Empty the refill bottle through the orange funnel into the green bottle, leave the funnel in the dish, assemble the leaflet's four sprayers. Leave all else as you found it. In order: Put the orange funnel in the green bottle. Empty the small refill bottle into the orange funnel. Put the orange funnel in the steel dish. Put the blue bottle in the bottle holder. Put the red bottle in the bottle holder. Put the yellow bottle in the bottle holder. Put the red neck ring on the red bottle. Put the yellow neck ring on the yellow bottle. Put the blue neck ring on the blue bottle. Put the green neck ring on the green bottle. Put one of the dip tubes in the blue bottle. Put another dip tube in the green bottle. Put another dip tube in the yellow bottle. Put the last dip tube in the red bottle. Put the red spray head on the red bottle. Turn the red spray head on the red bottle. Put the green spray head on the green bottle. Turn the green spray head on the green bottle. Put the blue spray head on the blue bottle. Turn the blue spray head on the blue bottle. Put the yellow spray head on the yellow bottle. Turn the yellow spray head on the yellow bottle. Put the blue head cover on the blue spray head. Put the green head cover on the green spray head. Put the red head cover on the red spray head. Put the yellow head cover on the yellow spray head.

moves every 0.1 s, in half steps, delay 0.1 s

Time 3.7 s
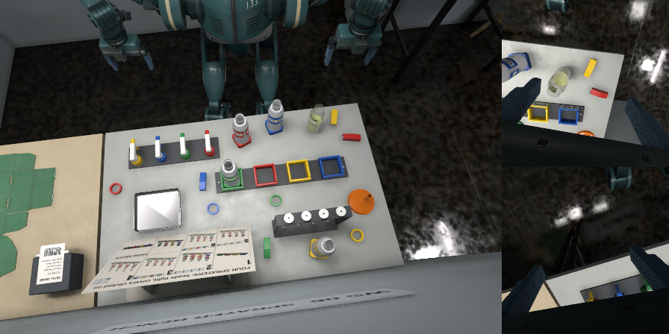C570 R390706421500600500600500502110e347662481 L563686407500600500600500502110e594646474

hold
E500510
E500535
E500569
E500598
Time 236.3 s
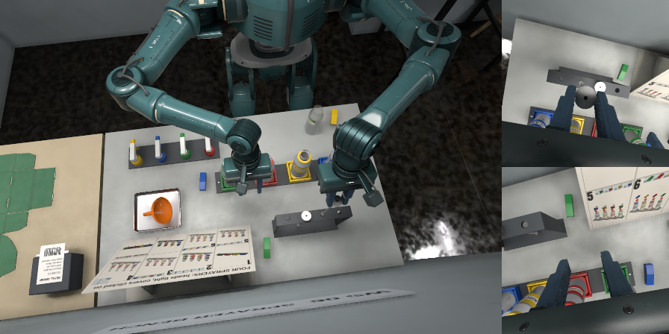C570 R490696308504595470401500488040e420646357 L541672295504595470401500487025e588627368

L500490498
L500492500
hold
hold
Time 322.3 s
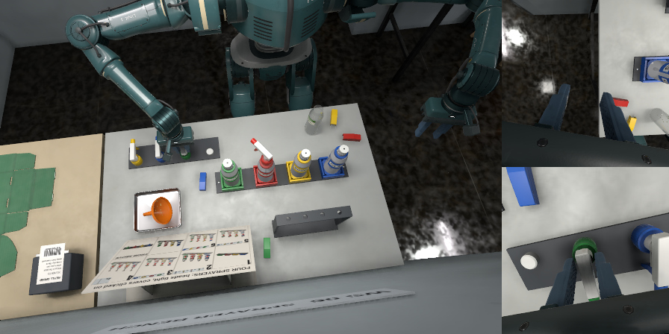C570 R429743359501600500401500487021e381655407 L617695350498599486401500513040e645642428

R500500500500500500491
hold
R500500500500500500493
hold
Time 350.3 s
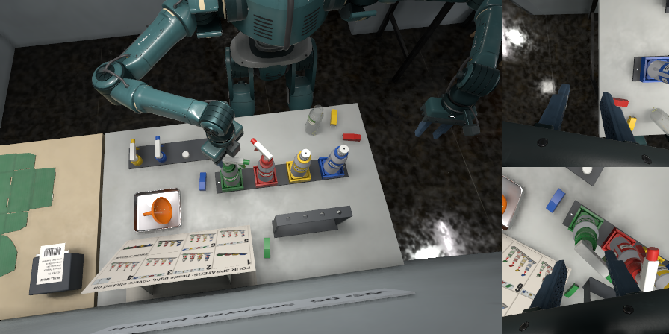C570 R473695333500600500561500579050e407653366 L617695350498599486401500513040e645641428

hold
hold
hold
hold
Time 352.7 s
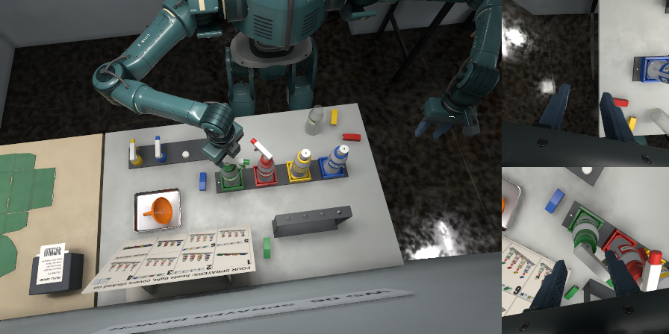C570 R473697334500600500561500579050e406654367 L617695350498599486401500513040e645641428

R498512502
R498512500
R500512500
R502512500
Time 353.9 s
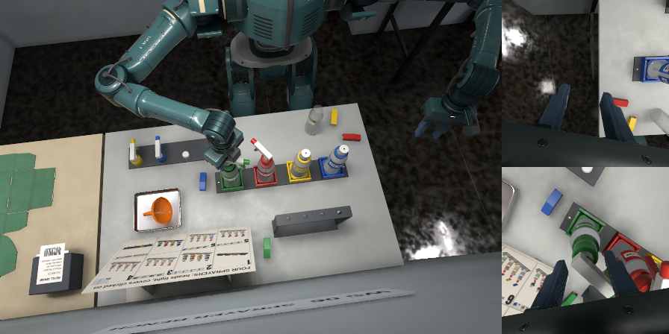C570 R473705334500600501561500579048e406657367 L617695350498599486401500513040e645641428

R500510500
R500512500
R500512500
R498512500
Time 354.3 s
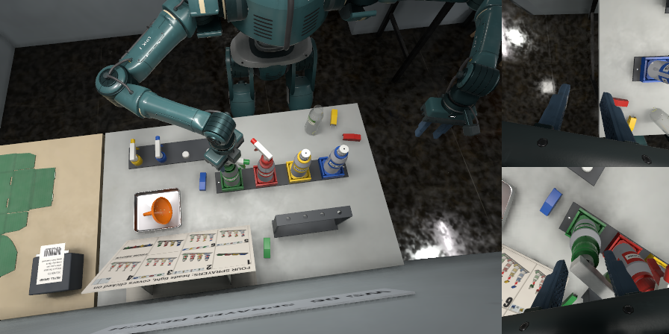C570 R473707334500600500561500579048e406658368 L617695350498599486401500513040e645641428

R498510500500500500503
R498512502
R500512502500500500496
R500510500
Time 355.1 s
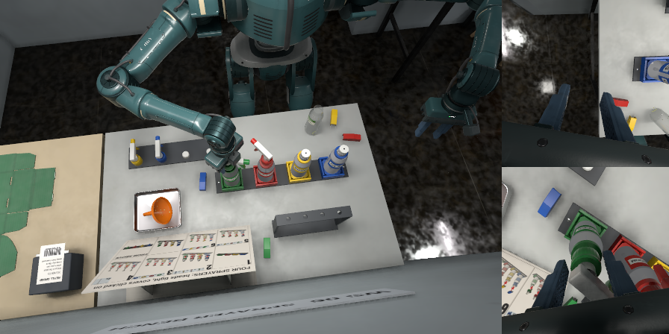C570 R472711334500600501561500579046e406660368 L617695350498599486401500513040e645641428

hold
hold
hold
hold
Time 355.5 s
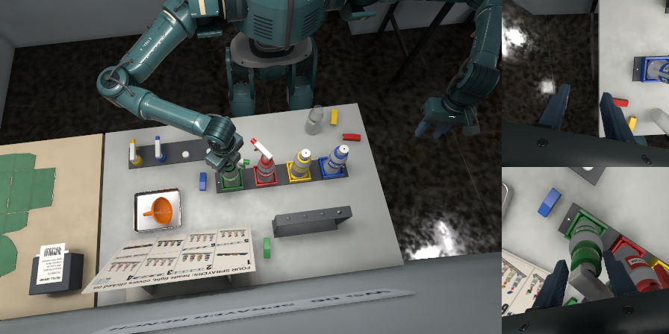C570 R472711334500600500561500579046e406660368 L617695350498599486401500513040e645641428

R500500500500500500460
R500500500500500500460
R500500500500500500460
R500500500500500500464
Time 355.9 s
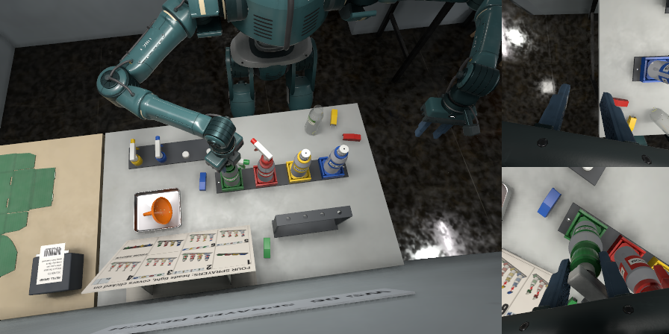C570 R472711334500600500561500579035e406660368 L617695350498599486401500513040e645641428

hold
hold
hold
hold
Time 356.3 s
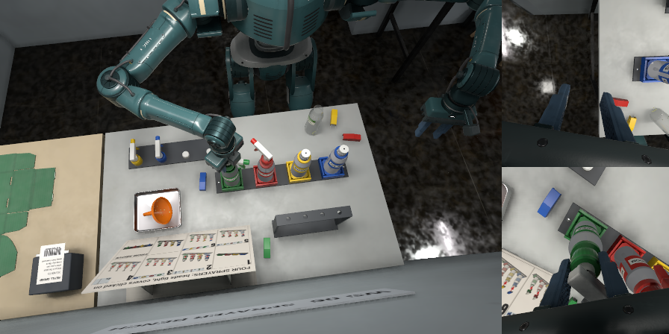C570 R472711334500600500561500579035e406660368 L617695350498599486401500513040e645641428

hold
hold
hold
hold
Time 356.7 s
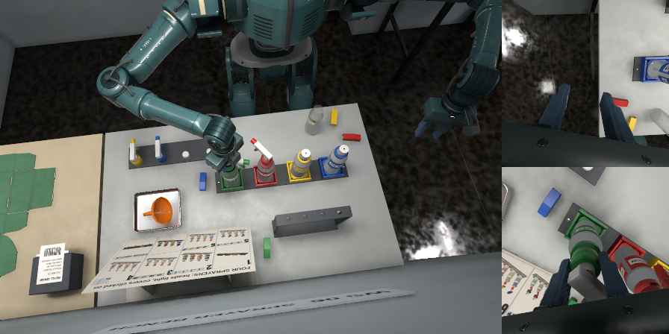C570 R472711334500600500561500579035e406660368 L617695350498599486401500513040e645641428

hold
hold
hold
hold
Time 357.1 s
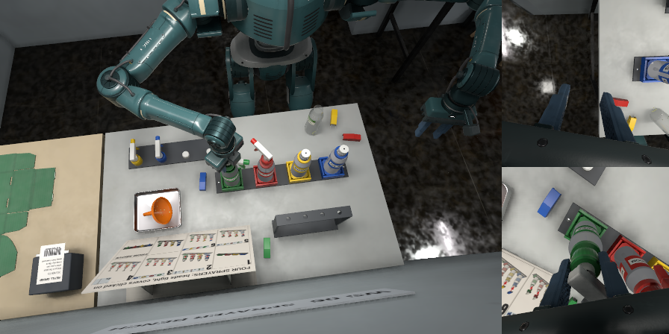C570 R472711334500600500561500579035e406660368 L617695350498599486401500513040e645641428

hold
hold
hold
hold
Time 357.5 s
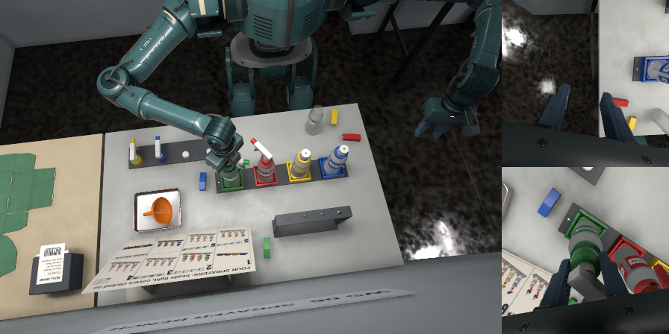C570 R472711334500600500561500579035e406660368 L617695350498599486401500513040e645641428

hold
hold
hold
hold
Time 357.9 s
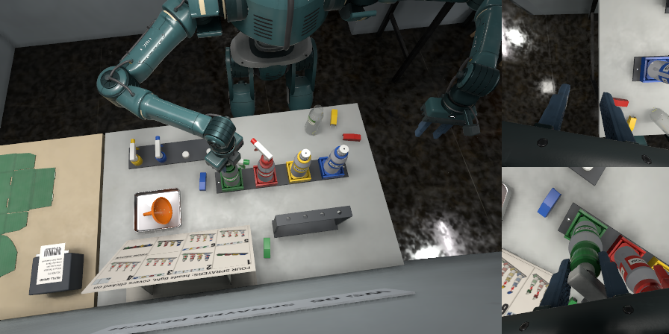C570 R472711334500600500561500579035e406660368 L617695350498599486401500513040e645641428

hold
hold
hold
hold
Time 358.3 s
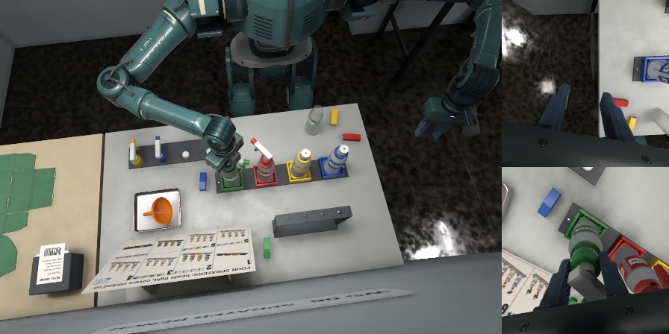C570 R472711334500600500561500579035e406660368 L617695350498599486401500513040e645641428

hold
hold
hold
hold
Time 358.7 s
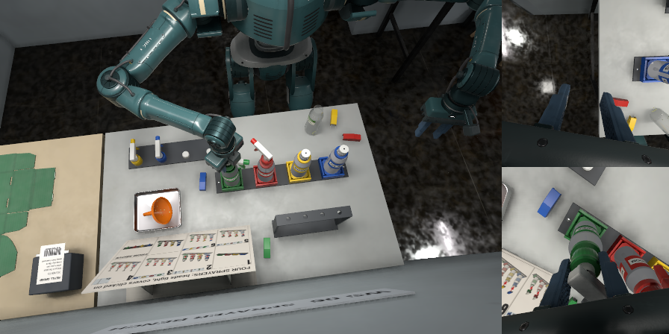C570 R472711334500600500561500579035e406660368 L617695350498599486401500513040e645641428

hold
hold
hold
hold
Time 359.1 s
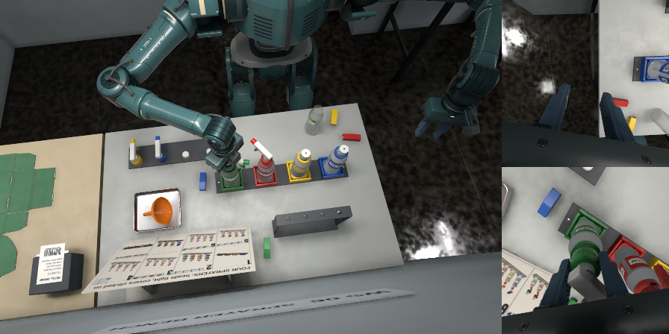C570 R472711334500600500561500579035e406660368 L617695350498599486401500513040e645641428

hold
hold
hold
hold
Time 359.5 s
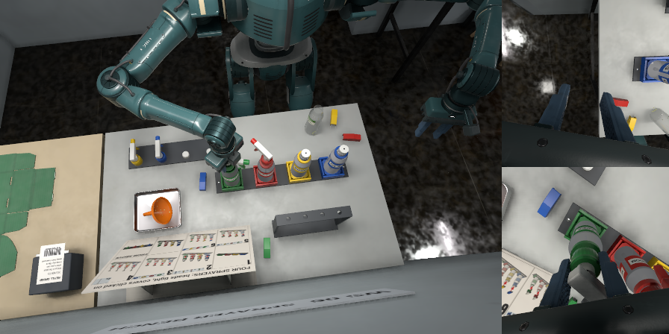C570 R472711334500600500561500579035e406660368 L617695350498599486401500513040e645641428

hold
hold
hold
hold
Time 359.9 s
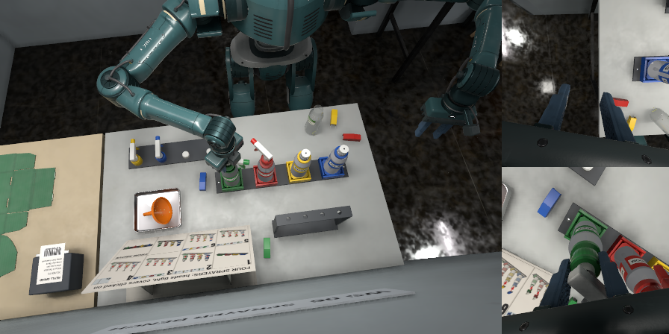C570 R472711334500600500561500579035e406660368 L617695350498599486401500513040e645641428

hold
R500500500500508500500
R500502500500520500500
R500504500500536500500
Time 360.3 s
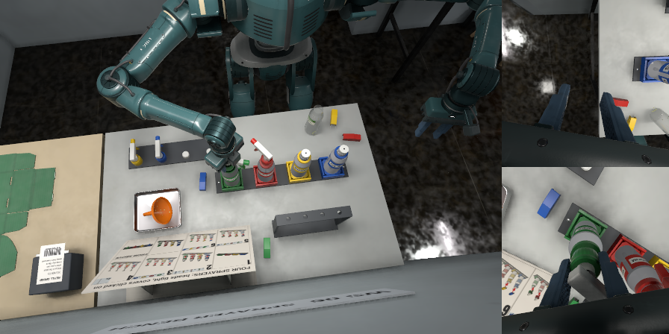C570 R472711334500600500564500577035e406660368 L617695350498599486401500513040e645641428

R502506502500548500500
R502506502500556500500
R502504500500558500500
R502504500500558500500
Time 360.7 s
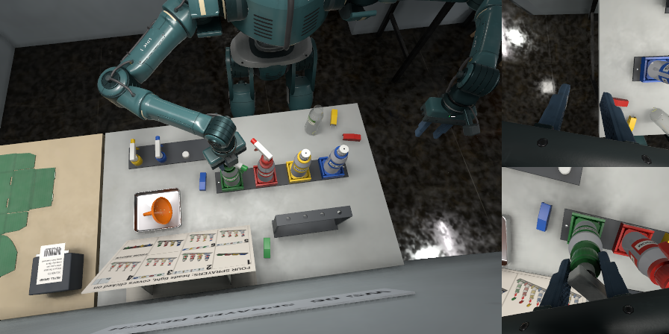C570 R472711334499600500587500550035e406660368 L617695350498599486401500513040e645641428

R502504500500556500500
R502504500500558500500
R502502500500558500500
R502504500500558500500
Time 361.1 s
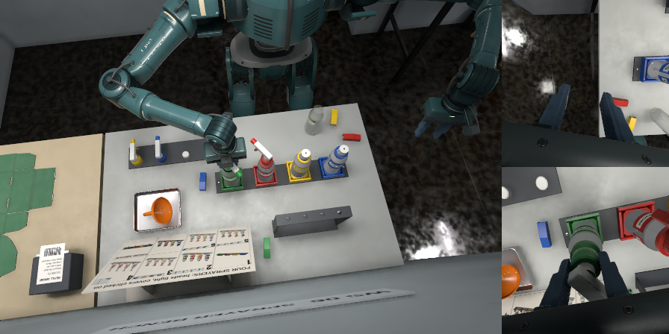C570 R473711334499600500599501510035e406661368 L617695350498599486401500513040e645641428

R504504501500558500500
R504504501500556500500
R502502500500556498500
R502502500500558498500
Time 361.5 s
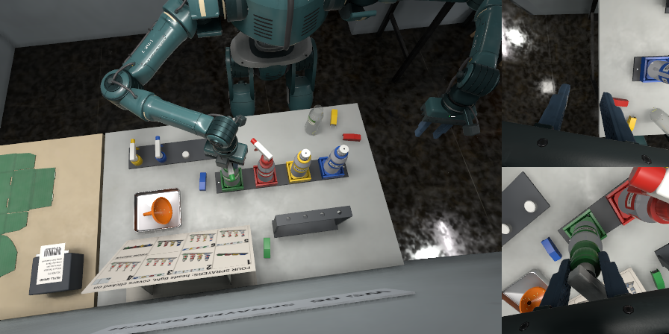C570 R473711334499600501595501469035e407662368 L617695350498599486401500513040e645641428

R504504501500558498500
R504504499500556498500
R504502499500556498500
R504502499500558498500
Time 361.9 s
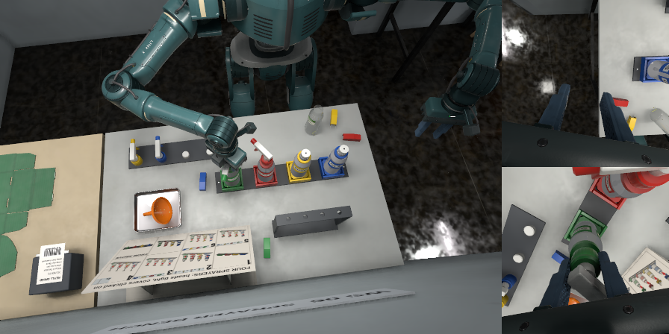C570 R473712334499600501574501433035e407663368 L617695350498599486401500513040e645641428

R504504499498558498500
R502504498498556498500
R502502498498556498500
R502502496500558498500
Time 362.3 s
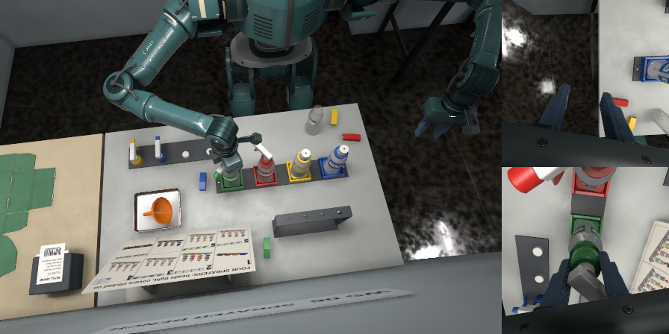C570 R473712334499600501540501409035e408664368 L617695350498599486401500513040e645641428

R504502497500558498500
R504504497498556498500
R502502498498556498500
R502502498498556498500
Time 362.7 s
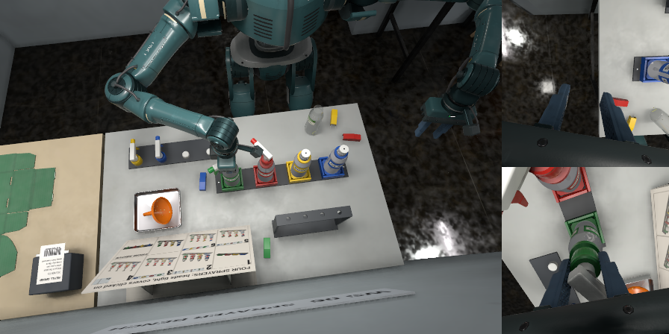C570 R473712334499600501499501400035e408665368 L617695350498599486401500513040e645641428

R502502496498556498500
R502502496498556498500
R502504496498558498500
R502502496498558498500
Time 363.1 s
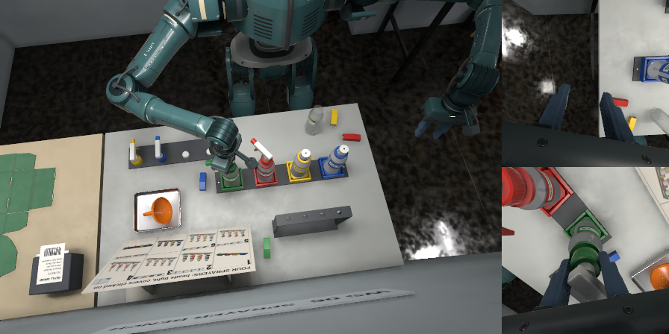C570 R474712334499600501459501409035e409667368 L617695350498599486401500513040e645641428

R501502496498556498500
R501502496498548498500
R501502496498538500500
R502504498498528500500
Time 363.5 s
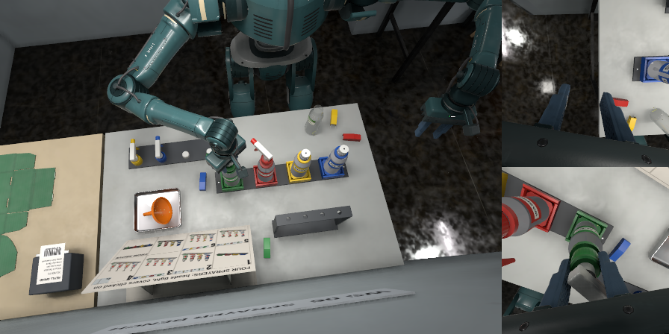C570 R473712333499600502428500430035e409668368 L617695350498599486401500513040e645641428

R500502498498522498500
R500504498498520498500
R501502496498518498500
R502502496498518500500
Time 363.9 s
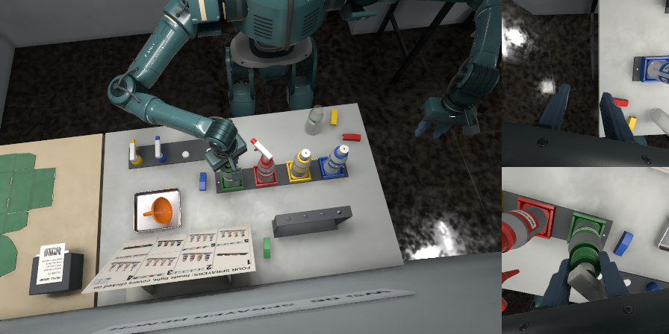C570 R473712333499600501418500443035e409668368 L617695350498599486401500513040e645641428

R502502496498518500500
R500504498498518500500
R500502498496518498500
R500502498498518498500
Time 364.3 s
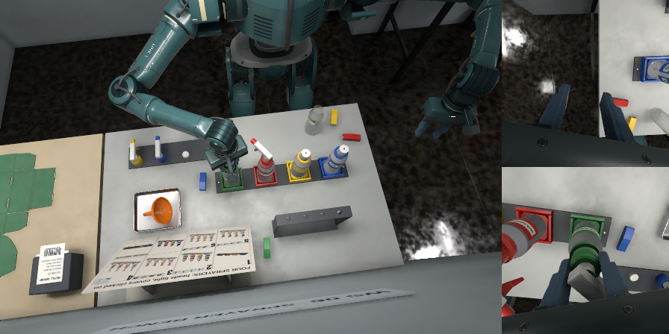C570 R473712333499600501411500455035e409669368 L617695350498599486401500513040e645641428

R501502496498518500500
R501502496498520500500
R500504498498520500500
R500504498498518500500
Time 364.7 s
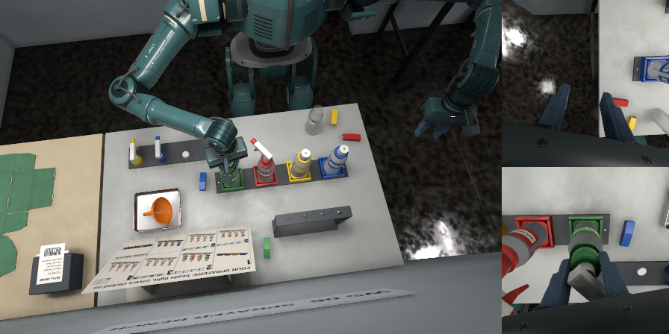C570 R473712333499600501405500468035e409669369 L617695350498599486401500513040e645641428

R500502498498518500500
R500502498498518500500
R500502498498518500500
R500504498498518500500
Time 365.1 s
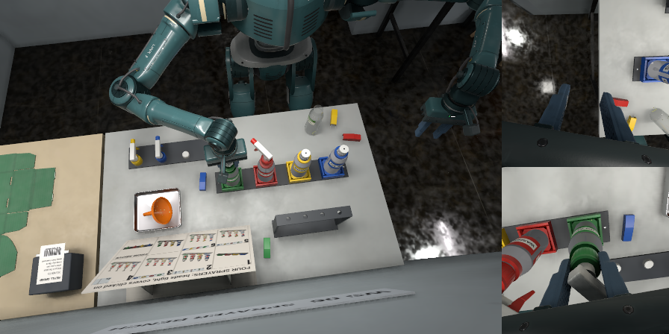C570 R473712333499600501402500481035e409669369 L617695350498599486401500513040e645641428

R501504496498518500500
R501502496498520500500
R500502498498520500500
R500504498498518500500
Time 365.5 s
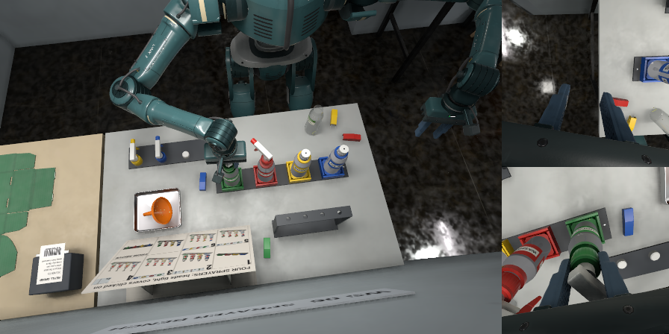C570 R473712333499600501400499496035e409670369 L617695350498599486401500513040e645641428

R500502498498518500500
R500502498498518500500
R500502498498518500500
R500504498498518500500
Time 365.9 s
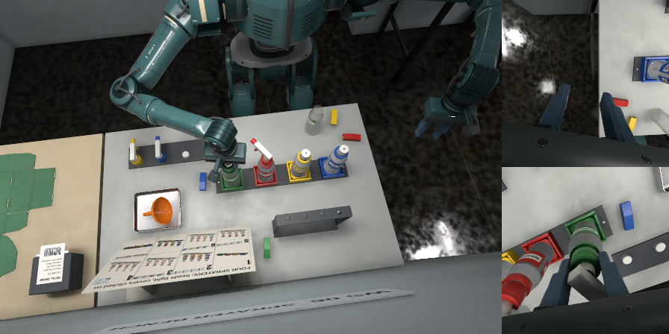C570 R473712333499600501400499509035e409670369 L617695350498599486401500513040e645641428

R500502498498518500500
R498502498498520500500
R498502498498520500500
R500504498498518500500
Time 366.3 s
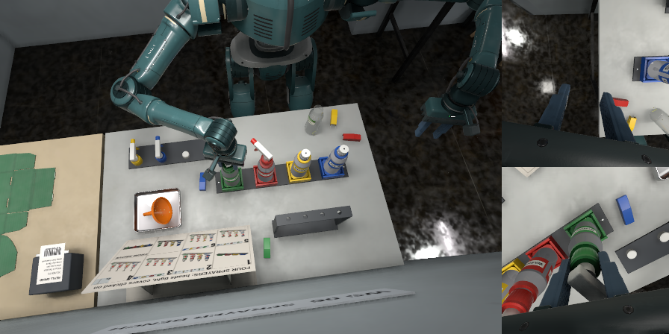C570 R473712333500600501403499523035e409671369 L617695350498599486401500513040e645641428

R500504498498518500500
R501502496498520500500
R501502496498520500500
R500500500500500500500
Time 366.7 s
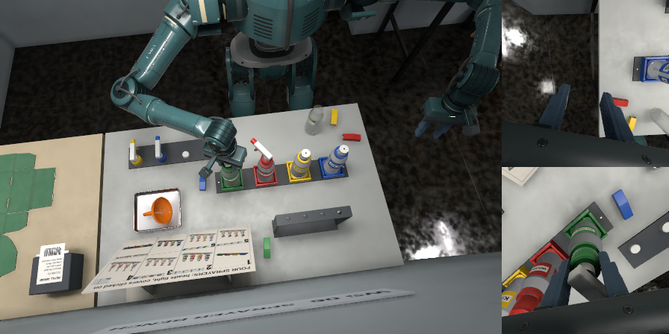C570 R473712333499600501406499535035e409671369 L617695350498599486401500513040e645641428

hold
hold
hold
hold
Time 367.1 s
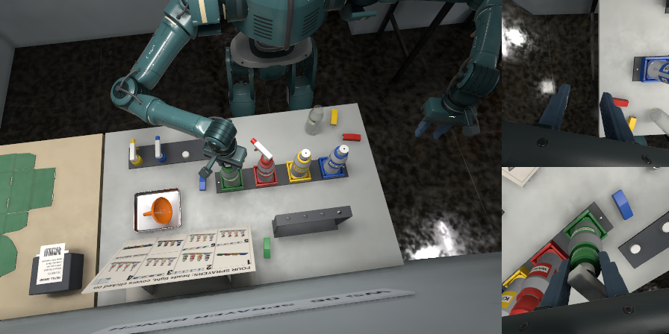C570 R473712333499600501406499534035e409671369 L617695350498599486401500513040e645641428

hold
hold
hold
hold
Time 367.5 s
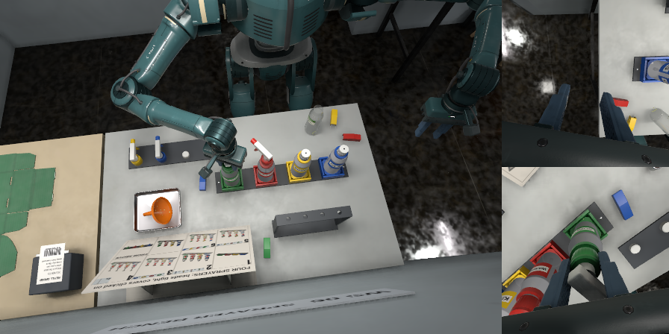C570 R473712333499600501406499534035e409671369 L617695350498599486401500513040e645641428

hold
hold
hold
hold
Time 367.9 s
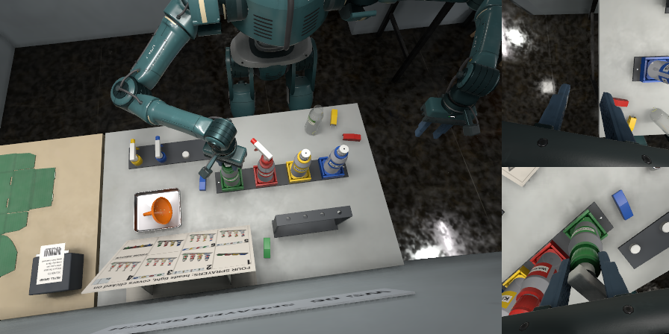C570 R473712333499600501406499534035e409671369 L617695350498599486401500513040e645641428

hold
hold
hold
hold
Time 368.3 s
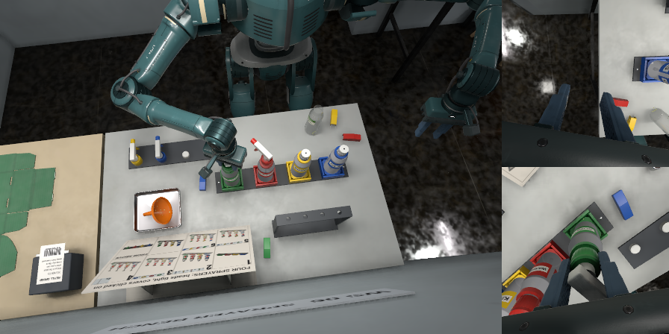C570 R473712333499600501406499534035e409671369 L617695350498599486401500513040e645641428

hold
hold
hold
hold
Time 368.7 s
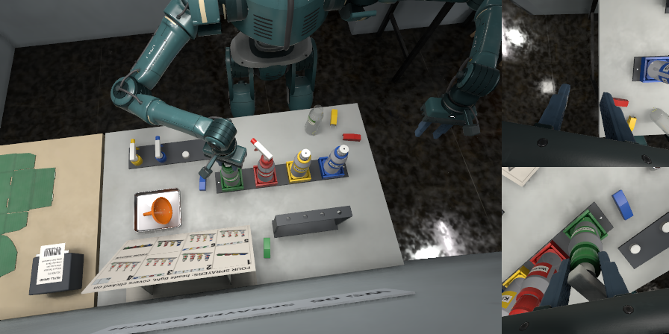C570 R473712333499600501406499534035e409671369 L617695350498599486401500513040e645641428

hold
hold
hold
hold
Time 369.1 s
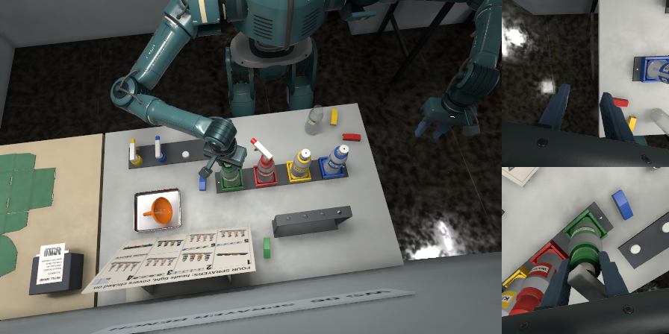C570 R473712333499600501406499534035e409671369 L617695350498599486401500513040e645641428

hold
hold
hold
hold
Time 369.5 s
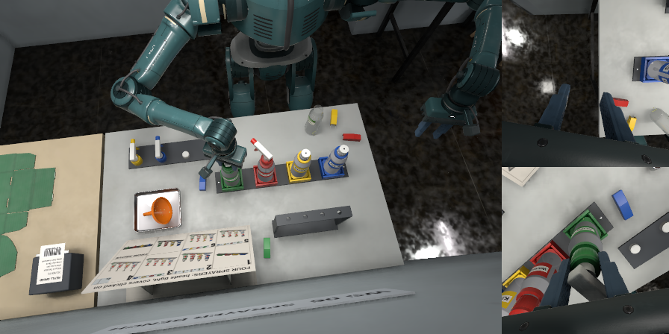C570 R473712333499600501406499534035e409671369 L617695350498599486401500513040e645641428

hold
hold
hold
hold
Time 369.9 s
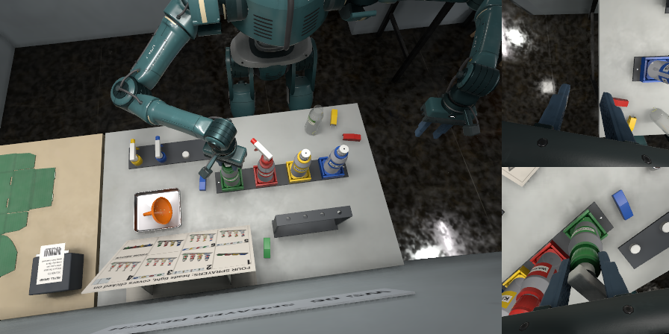C570 R473712333499600501406499534035e409671369 L617695350498599486401500513040e645641428

hold
hold
hold
hold
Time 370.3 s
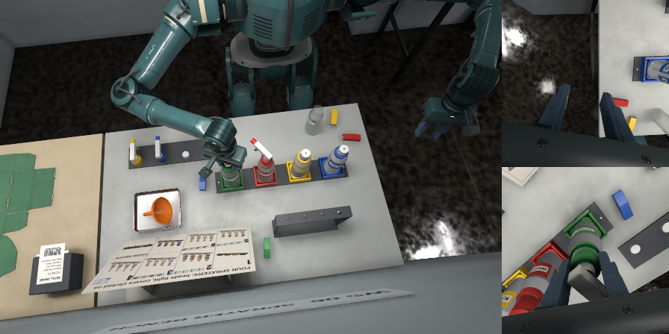C570 R473712333499600501406499534035e409671369 L617695350498599486401500513040e645641428

hold
hold
hold
R500500500500502500500
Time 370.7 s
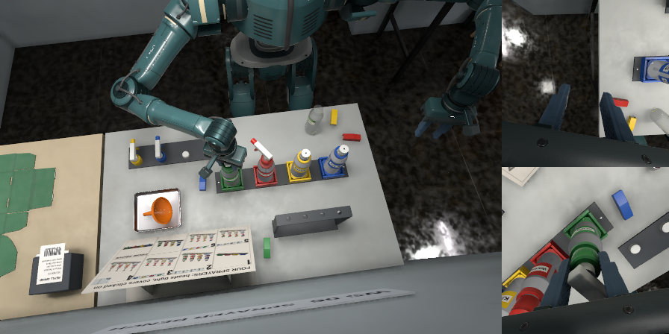C570 R473712333499600501406499534035e409671369 L617695350498599486401500513040e645641428

R500500500500506500500
R500500500500508500500
R500500500500508500500
R500500500500508500500
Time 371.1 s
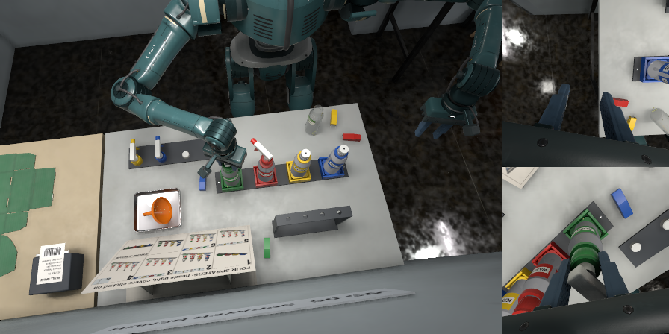C570 R473712333499600501407499537035e409671369 L617695350498599486401500513040e645641428

R500500500500510500500
R500500500500500500500
hold
hold
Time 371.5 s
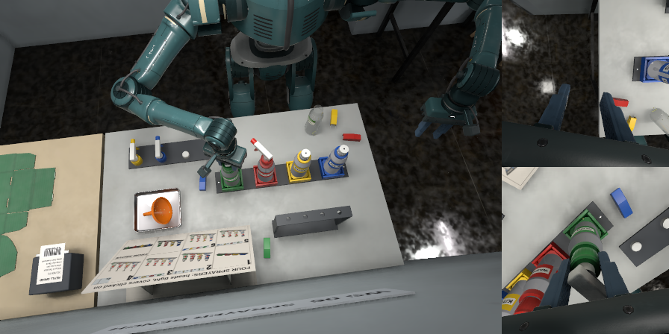C570 R473712333499600501407499537035e409671369 L617695350498599486401500513040e645641428

hold
hold
hold
hold
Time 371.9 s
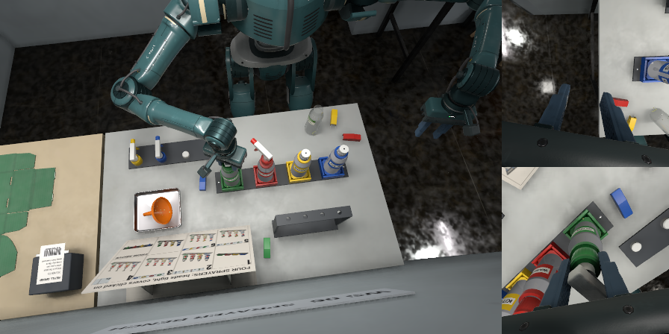C570 R473712333499600501407499538035e409671369 L617695350498599486401500513040e645641428

hold
R500500500500500500514
hold
hold
